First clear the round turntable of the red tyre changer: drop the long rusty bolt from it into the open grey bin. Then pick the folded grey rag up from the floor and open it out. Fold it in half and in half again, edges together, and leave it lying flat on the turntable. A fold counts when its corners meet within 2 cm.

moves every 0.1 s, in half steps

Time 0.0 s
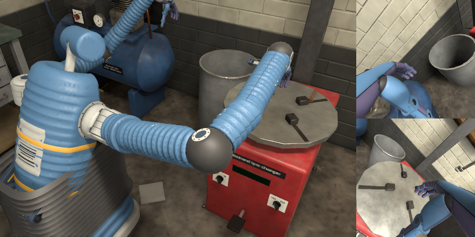C539 R596674508500600500554500584116t515473639i523611642m506611642r489611637e518636386 L487665677500600500447500415116t515527639i523389642m506389642r489388637e389702655

R497496500 L497496500
E501510
E503535
E505567
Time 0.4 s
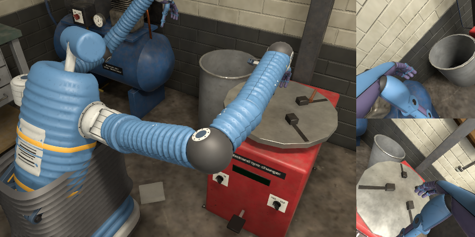C539 R596674509500600500554500584116t515473639i523611642m506611642r489611637e518636386 L487665677500600500447500415116t515527639i523389642m506389642r489388637e389701655

E507592
E508599
E507585
E504555
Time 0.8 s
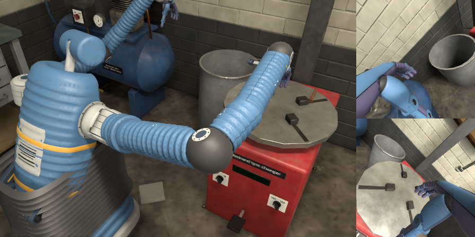C539 R596674509500600500554500584116t515473639i523611642m506611642r489611637e518636386 L487665677500600500447500415116t515527639i523389642m506389642r489388637e389701655

hold
hold
hold
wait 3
E500498
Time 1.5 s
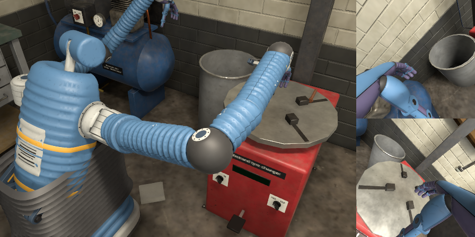C539 R596674509500600500554500584116t515473639i523611642m506611642r489611637e518636386 L487665677500600500447500415116t515527639i523389642m506389642r489388637e389701655

E495483
E485455
E474421
E464391
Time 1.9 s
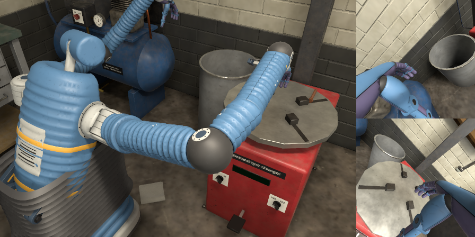C539 R596674509500600500554500584116t515473639i523611642m506611642r489611637e518636386 L487665677500600500447500415116t515527639i523389642m506389642r489388637e389701655

E457372
E455367
E459376
E467400
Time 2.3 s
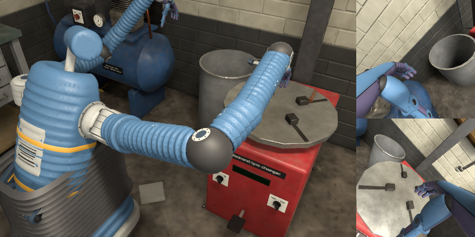C539 R596674509500600500554500584116t515473639i523611642m506611642r489611637e518636386 L487665677500600500447500415116t515527639i523389642m506389642r489388637e389701655

E478435
hold
hold
hold
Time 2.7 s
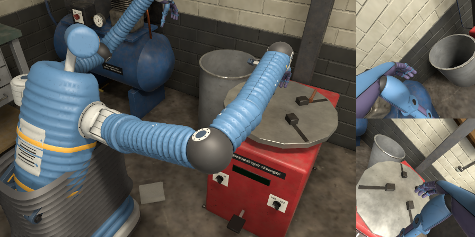C539 R596674509500600500554500584116t515473639i523611642m506611642r489611637e518636386 L487665677500600500447500415116t515527639i523389642m506389642r489388637e389701655

hold
hold
hold
R510500508500508500500t500501500i500499500m500499500r500499500
R525504519502516501500t500504502i500496500m500496500r500496500
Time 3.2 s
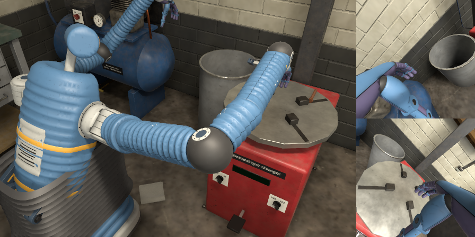C539 R597674509500600500556500583116t515473639i523611642m506611642r489611637e519636387 L486665677500600500447500415116t515527639i523389642m506389642r489388637e389701655

R539508533503524499500t500507502i500493500m500492500r500493500
R547510538504530500500t500509502i500490500m500490500r500490500
R550510542504532500500t500510501i500490500m500489500r500489500e525462555
R550508542504532500500t500508503i500489500m500489500r500489500
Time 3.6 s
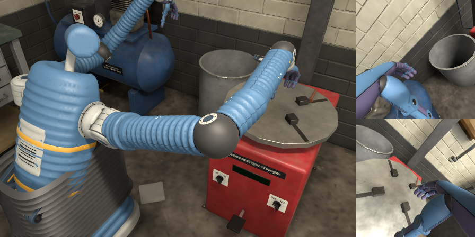C539 R606677517499600502571499570102t515483641i523600642m506600642r490601637e523630396 L487665677500600500447500415116t515527639i523389642m506389642r489388637e389701655

R552504542504534500500t500510501i500489500m500489500r500489500 L496496499
R555504541504534500500t500510500i500489500m500489500r500489500
R556504542503534499500t500511499i500489500m500490500r500489500
R556506544503534499500t500504499i500495500m500495500r500495500e521454582
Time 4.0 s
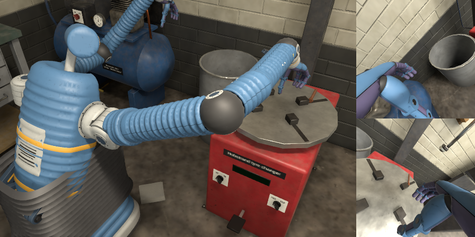C539 R618680526499600504586499551077t515494644i523586642m506586642r490586637e528621410 L487665677500600500447500415116t515527639i523389642m506389642r489388637e389701655

R552506547505534498500t500502498i500495500m500495500r500495500e521454588
R550506546505532498500t500505499e520460590
R551506544504532500500t500499500i500499500m500499500
R552506542504534500500t500508502i500493499m500496499
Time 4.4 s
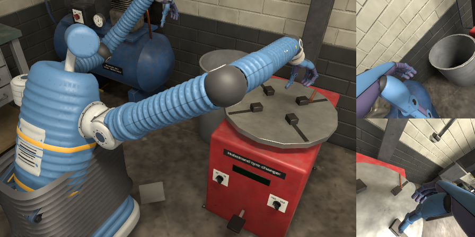C539 R629682536500600507596498530069t515497643i523581642m506582642r490582637e531613427 L486665677500600500447500415116t515527639i523389642m506389642r489388637e389702655

R550506542504534500500t500500499i500499500m500499500
R550506542503534497500t500501499
R550506546503534497500t500501500
R550506546503532499500m500501500
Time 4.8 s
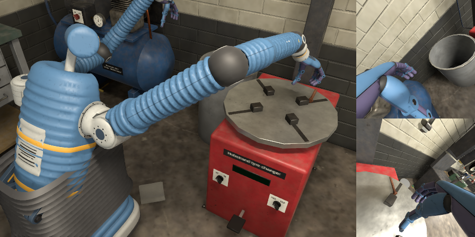C539 R640684545502600509600498505065t515500643i523580642m506580642r490582637e535609447 L486665677500600500447500415116t515527639i523389642m506389642r489388637e389701655

R550506548504532500500i500501500e532516593
R550506546504534500500e536528588
R553508545503534499500e541542581
R553506545503532499500e538544588
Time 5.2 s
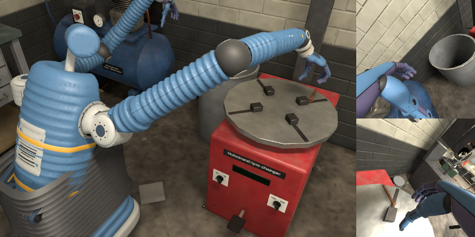C539 R651687555503599511598499481065t515501643i523581642m506581642r490582637e541614464 L487665677500600500447500415116t515527639i523389642m506389642r489388637e389701655

R551512544504532500500e534546593
R549520545504532500500e534554593
R547528545503530499500e535564590
R544532546501526498500e534570587
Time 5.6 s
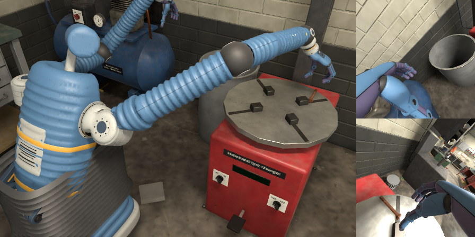C539 R662691565505599512591501459065t515501643i523581642m506581642r490582637e548624482 L487665677500600500447500415116t515527639i523389642m506389642r489388637e389701655

R537536541499522497500e524566585
R530534533501518498500
R520528525501512498500
R514516519501508498500
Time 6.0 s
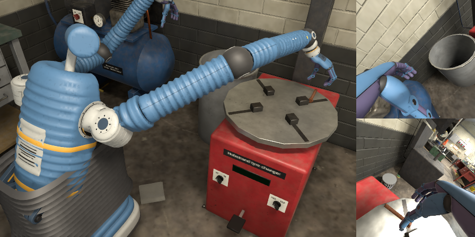C539 R669700572507599511585500447065t515501643i523581642m506581642r490582637e551635497 L487666677499600500447499415116t515527639i523389642m506389642r489388637e389702655

R505504509501506498500e507528525
hold
hold
hold
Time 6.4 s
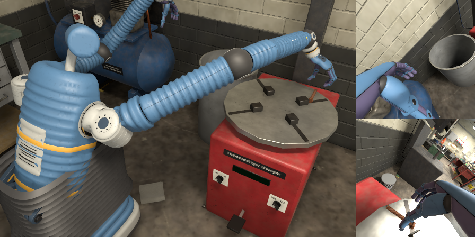C539 R670701574507599511584500445065t515501643i523581642m506581642r490582637e552637499 L487665677500600500447500415116t515527639i523389642m506389642r489388637e389701655

hold
hold
hold
R497492497
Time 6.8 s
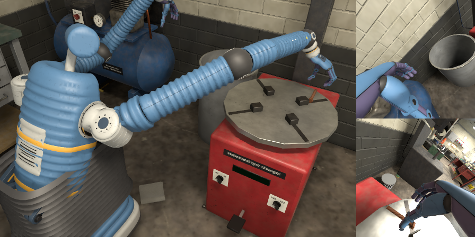C539 R670701574508599511584500445065t515501643i523581642m506581642r490582637e552637499 L486665677500600500447500415116t515527639i523389642m506389642r489388637e389701655

R495488496
hold
R496494499
hold
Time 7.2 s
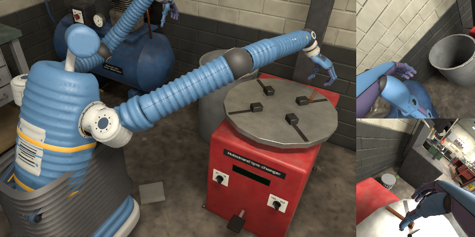C539 R670700573508599511584500445065t515501643i523581642m506581642r490582637e552636498 L487665676500600500447500415116t515527639i523389642m506389642r489388637e389701655

R498496499
R498496499i500498500m500498500r500498500
R496506499t500504500i500495500m500495500r500495500
R494520498t500507501r500495500
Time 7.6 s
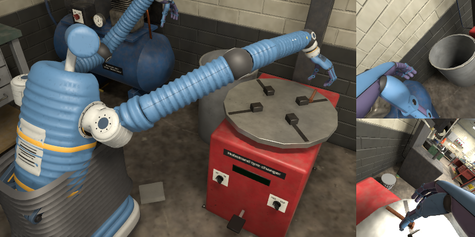C539 R670701573508599511584500445062t515502643i523579642m506579642r490580637e552637498 L487665677500600500447500415116t515527639i523389642m506389642r489388637e389701655

R493534495t500510501i500495500m500495500r500495500
R492542493t500505500i500495500m500495500r500495500
R492544493t500504500i500495500m500495500r500495500
R491544494t500503501m500498500r500497500
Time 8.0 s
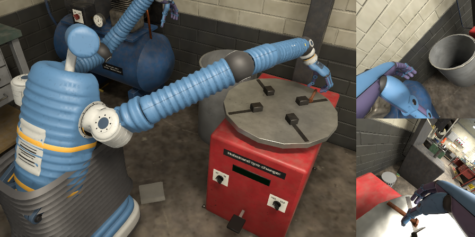C539 R669710572508599511584500445047t515511644i523572642m506572642r490573637e553639496 L487665677500600500447500415116t515527639i523389642m506389642r489388637e389701655

R493542495t500513501i499493498m500496499
R496538494t499500500i500499500m500499500
R497528497i500501500
R498518499
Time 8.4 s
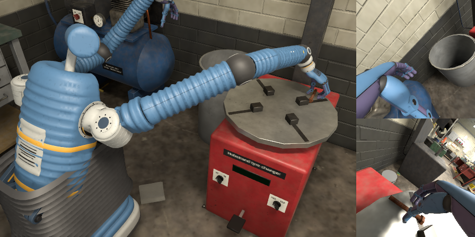C539 R669719571508599511584500445041t515514645i523569642m506570642r490572637e554641495 L487665677500600500447500415116t515527639i523389642m506389642r489388637e389701655

R497506501
hold
R496494499
hold
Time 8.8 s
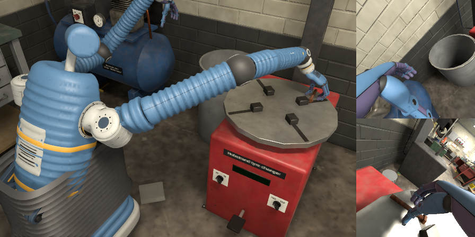C539 R669721571508599511584500445044t514512644i523571642m506570642r490572637e555642496 L487665677500600500447500415116t515527639i523389642m506389642r489388637e389701655

hold
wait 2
R497494501
R497494503
hold
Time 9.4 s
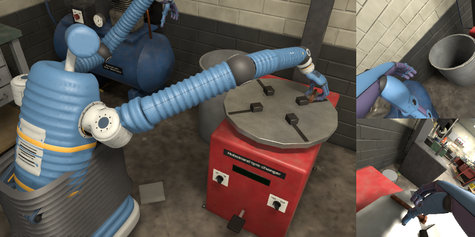C539 R668721572508599511584500445044t514512644i523571642m506570642r490572637e555642496 L487665677500600500447500415116t515527639i523389642m506389642r489388637e389701655

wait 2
R498496499t500503500i500497500m500497500r500496500
R498500499t500504500i500496500m500495500r500495500
Rt500504500i500496500r500495500
R496496499t500505500i500496500m500495500r500495500
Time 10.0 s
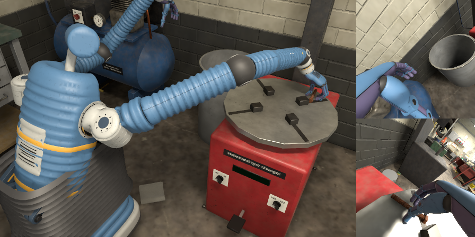C539 R669721572508599511584500445037t514515644i523567642m506566642r490567637e555642496 L487665677500600500447500415116t515527639i523389642m506389642r489388637e389701655

Rt500505500i500496500m500495500r500495500
Rt500505500i500496500m500495500r500495500
Rt500505500i500496500m500495500r500495500
Rt500505500i500496500m500495500r500495500
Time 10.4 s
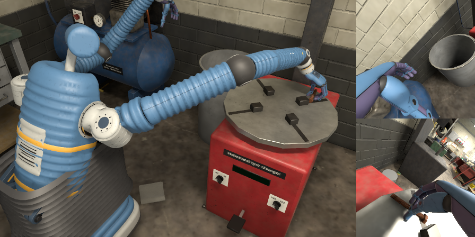C539 R668721572508599511584500445025t515521644i523562642m506560642r490561637e555642496 L487665677500600500447500415116t515527639i523389642m506389642r489388637e389701655

Rt500505500i500496500m500495500r500495500
Rt500505500i500496500m500495500r500495500
Rt500505500i500496500m501500500r500495500
Rt500505500i500496500m500501500r500495500
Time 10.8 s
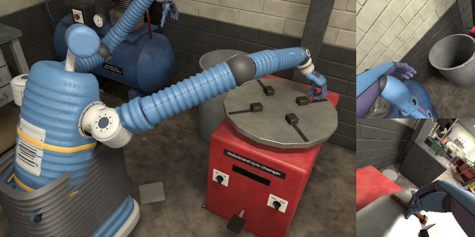C539 R668721572508599511584500445015t515526644i523557642m506555642r490555638e555642496 L487665677500600500447500415116t515527639i523389642m506389642r489388637e389701655

Rt500499500i500496500r500495500
Rt500499500i500496500r500500499
Ri500495500r500501499
Rt500501500i500500499m500499500r500499499
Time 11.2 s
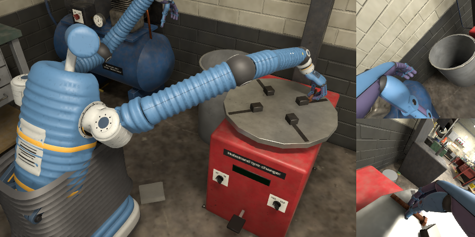C539 R668721572508599511584500445015t515525644i523554642m506557642r490554637e555642496 L487665677500600500447500415116t515527639i523389642m506389642r489388637e389701655

Rt501517500i499493497m500495498
R498494499t502534496i497486493m500491496r500497499
R498488499t504545491i496480490m500489494r500495498
R498478499t504542491m500491495r500494497
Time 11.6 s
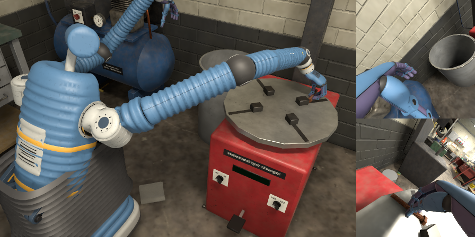C539 R668721572508599511584500445008t514531644i522553642m506554641r489553637e555642496 L487665677500600500447500415116t515527639i523389642m506389642r489388637e389701655

R498464499t504542491i496477489m499488495r500493497
R499450504i497476489m499487495
R499432508
R497426514t505537490i501477490m500489496r500499500
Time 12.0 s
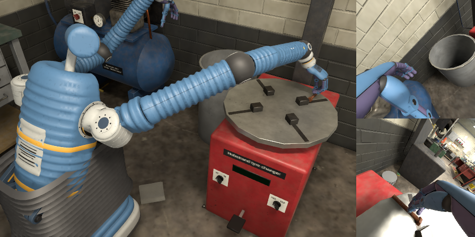C539 R669712573508599512584500445000t515542643i521549641m505549640r489547635e553639496 L487665676500600500447500415116t515527639i523389642m506389642r489388637e389701655

R493430517t504537489i496476489m500489496
R491446516t505537489i494478490m500487496r500500501
R493470508t504530490i495485493
Rt503519495i497490496m500488497r500501501
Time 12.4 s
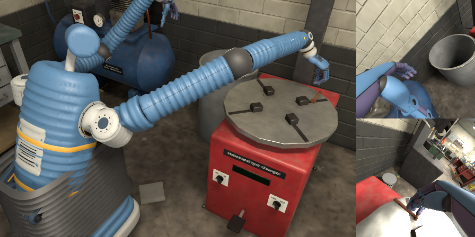C539 R668702575508599511584500445000t514547643i523542640m506550642r489547635e552636498 L486665677500600500447500415116t515527639i523389642m506389642r489388637e389701655

R499496497t503512497i498493497m500490497
Rt502502500i500498500m500493499r500502501
Rt501493501i500503502m501497500r500502502
Rt501498500i499501500m501496499r500502501
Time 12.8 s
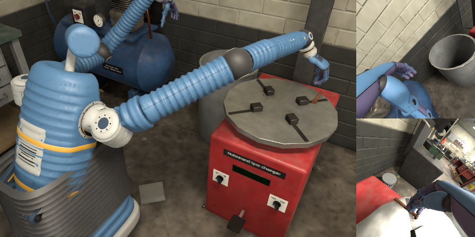C539 R668702575508599511584500445000t514543643i523542641m505548643r489549637e552637498 L487665677500600500447500415116t515527639i523389642m506389642r489388637e389701655

Rt503516497i497493497m500492497r500499500
Rt504525494i496489494m500490495r500497498
Rt503515497i498494497m500492497r500498499
Rt502504499i500499499m500495498r500500501
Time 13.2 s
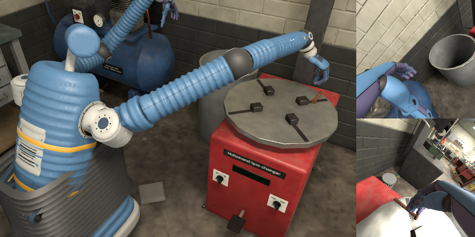C539 R668702575508599511584500445000t513543643i522542641m506548643r489547636e552637498 L486665677500600500447500415116t515527639i523389642m506389642r489388637e389701655

Rt502496500i501503501m500497499r500502501
Rt501496500
hold
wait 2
Rr500501500
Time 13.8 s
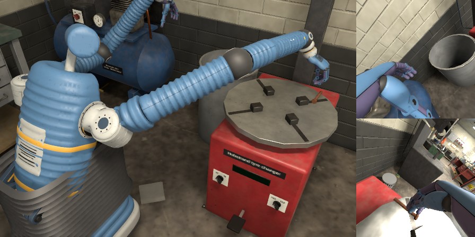C539 R668702575508599511584500445000t513541643i523543641m506548643r489549637e552637498 L486665677500600500447500415116t515527639i523389642m506389642r489388637e389701655

hold
hold
hold
hold
Rr500501500
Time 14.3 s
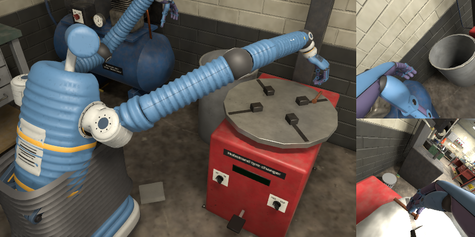C539 R668702575508599511584500445000t513541643i523543641m506548643r489550637e552637498 L486665677500600500447500415116t515527639i523389642m506389642r489388637e389701655

hold
hold
hold
hold
Rr500501500
hold
hold
hold
hold
hold
Rr500501500
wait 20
R499498497t502496501i500503501m500499500r500501500
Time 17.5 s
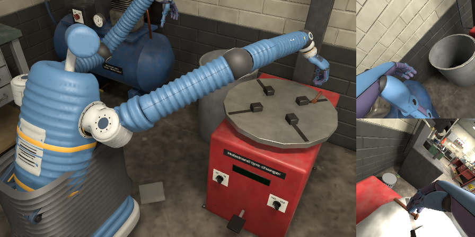C539 R668702575508599511584500445000t513541643i523543641m506548643r489553637e552637498 L486665677500600500447500415116t515527639i523389642m506389642r489388637e389701655

R500502494t502489501i501511501m500506500r500507501
R504506489500502500500t502478502i500516501m500518501r500512500
R508508486t502473501i502520501m500515500r500512500
R510508487500502500500i500517500m500515499r500511500
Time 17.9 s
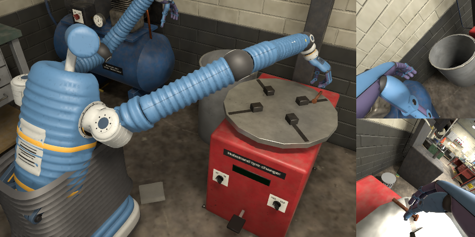C539 R670705573507599511583500444028t515519644i524561642m506563643r489565637e552638498 L487665677500600500447500415116t515527639i523389642m506389642r489388637e389701655

R510508487500504500500
R507510488
R507512488498502499500
R507512488498502499500
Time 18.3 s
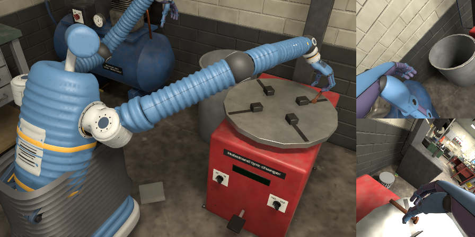C539 R672708571508599510582500443039t515515644i523569642m506569642r489570638e553640498 L487665677500600500447500415116t515527639i523389642m506389642r489388637e389701655

R504510489500504500500
R505510487
R504512489501502498500
R501516492
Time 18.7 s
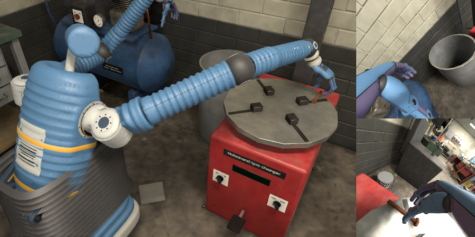C539 R673711568508599511581500441039t515515644i523569642m506569642r489570638e554642498 L487665676500600500447500415116t515527639i523389642m506389642r489388637e389701655

R497516497
R496514499
R497512501
R498508499
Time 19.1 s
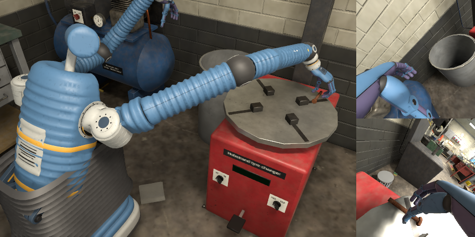C539 R673715568508599511581499441039t515515644i523569642m506569642r489570638e555643497 L487665677500600500447500415116t515527639i523389642m506389642r489388637e389701655

R496506499
R496510499
R496514499
R498516499e502512516
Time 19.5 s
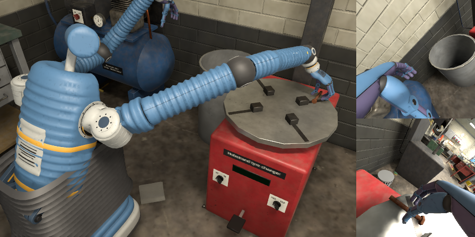C539 R673719568508599511581500441039t515515644i523569642m506569642r489570638e555644497 L487665677500600500447500415116t515527639i523389642m506389642r489388637e389701655

R498514499
R498510499
R499508497
R498504499
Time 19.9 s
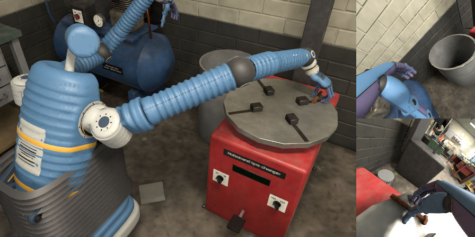C539 R673722568508599511581500441039t515515644i523569642m506569642r489570638e555645498 L487665677500600500447500415116t515527639i523389642m506389642r489388637e389701655

R497502501
R497504501m500500501
Rt499498500
hold
hold
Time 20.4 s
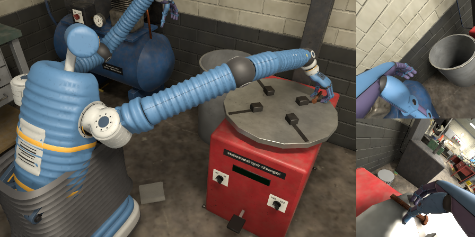C539 R674722568509599511581499441040t515514644i523569642m506568641r489570638e555645498 L486665676500600500447500415116t515527639i523389642m506389642r489388637e389701655

hold
Rm500501502
hold
Rt500503500i500496500m500498501r500496500
R495502502t500505500i500495500m500496501r500495500
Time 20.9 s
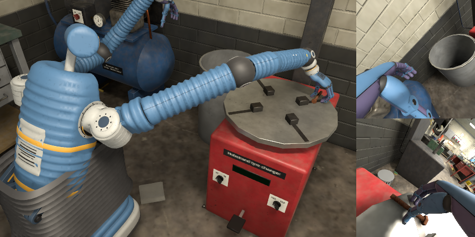C539 R674722568509599510581499441039t515514644i523568642m506568642r489569638e555645498 L486665677500600500447500415116t515527639i523389642m506389642r489388637e389701655

Ri500495500r500495500
Rt500505500i500495500m500496501r500495500
Rt500505500i500495500m500496500r500495500
Rt500505500i500495500m500496500r500495500
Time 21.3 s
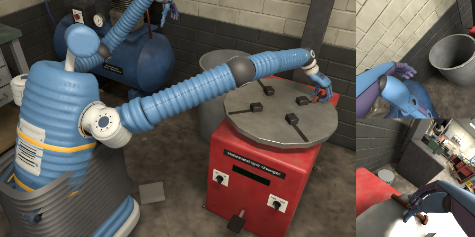C539 R673722569509599511581499441028t515519644i523561642m506563642r489562638e555645499 L486665677500600500447500415116t515527639i523389642m506389642r489388637e389701655

Rt500505500i500495500m500496501r500495500
Rt500505500i500495500m500496501r500495500
Rt500505500i500495500m500496501r500495500
Rt500505500i500495500m500496501r500494500
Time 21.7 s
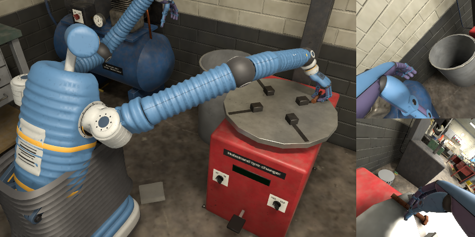C539 R673722569508599511581499441019t515523644i524555642m506558641r489556638e555645498 L486665677500600500447500415116t515527639i523389642m506389642r489388637e389701655

Rt500505500i499495500m500496501r500494500
Rt500501500i499497500m500496501r500494500
Ri499500499m500496500r500494500
Ri500500499m500496500r500500499
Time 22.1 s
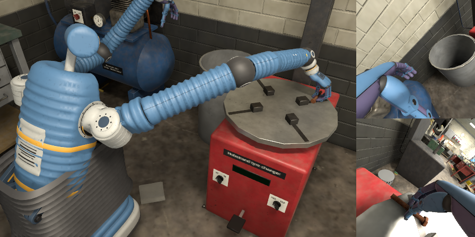C539 R673722569508599511581499441015t515523644i523553643m506553642r489550638e555645498 L486665677500600500447500415116t515527639i523389642m506389642r489388637e389701655

Rm500496501
Rm500501501r500498499
Rt500508501i499496499m500500499r500499500
Rt501516500i498493497m500498498r500498499
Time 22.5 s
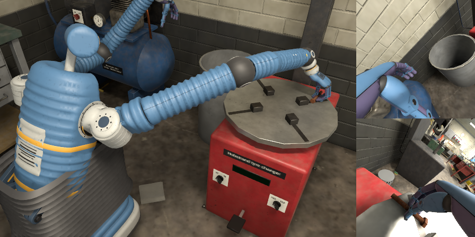C539 R673722569508599511581499441014t515523644i523553642m506551641r489550638e555645498 L486665677500600500447500415116t515527639i523389642m506389642r489388637e389701655

Rt501521499i498491496m500496498r501497499
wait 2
Ri499491496m500495498
hold
Rr500496498
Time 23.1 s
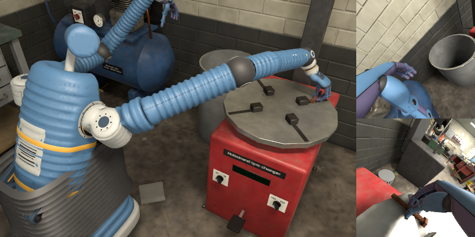C539 R673722569508599511581500441011t515525644i523552641m507551641r490549638e555645498 L486665677500600500447500415116t515527639i523389642m506389642r489388637e389701655

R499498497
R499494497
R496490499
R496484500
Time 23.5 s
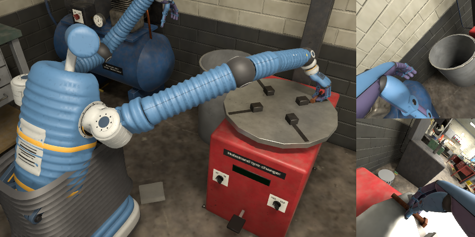C539 R673721569508599511581500441011t515526644i523552641m507551641r490549638e555645498 L487665677500600500447500415116t515527639i523389642m506389642r489388637e389701655

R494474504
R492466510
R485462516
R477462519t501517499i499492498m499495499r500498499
